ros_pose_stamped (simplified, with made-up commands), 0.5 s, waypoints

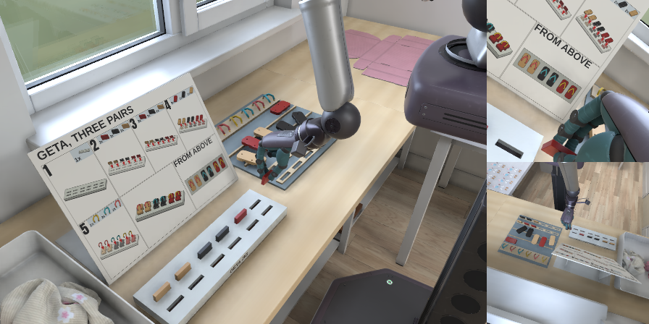R 401 169 87, 16 7 -98, 98 -9 15, 3, tips 15 36 125, 25 54 126, 7 55 126, -10 42 56, -22 42 51. Base. Camera 58 839 703, 41 -67 -61, -85 -52 0
pose: {position: {x: 0.4006, y: 0.1689, z: 0.0874}, orientation: {x: 0.732, y: 0.675, z: 0.083, w: 0.029}}
gripper: {position: 0.0032}
thumb: {thumb_x: 0.0153, thumb_y: 0.0364, thumb_z: 0.1247}
index: {index_x: 0.0247, index_y: 0.0542, index_z: 0.1256}
middle: {middle_x: 0.0067, middle_y: 0.0549, middle_z: 0.1260}
ring: {ring_x: -0.0104, ring_y: 0.0419, ring_z: 0.0560}
little: {little_x: -0.0221, little_y: 0.0416, little_z: 0.0507}
base: {forward: 0.0000, left: 0.0000, turn_left: 0.000}

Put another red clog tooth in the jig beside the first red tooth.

pose: {position: {x: 0.4031, y: 0.2198, z: 0.0604}, orientation: {x: 0.729, y: 0.675, z: 0.109, w: 0.035}}
gripper: {position: 0.0000}
thumb: {thumb_x: 0.0165, thumb_y: 0.0498, thumb_z: 0.1205}
index: {index_x: 0.0225, index_y: 0.0473, index_z: 0.1234}
middle: {middle_x: 0.0060, middle_y: 0.0479, middle_z: 0.1229}
ring: {ring_x: -0.0106, ring_y: 0.0422, ring_z: 0.0558}
little: {little_x: -0.0217, little_y: 0.0416, little_z: 0.0505}
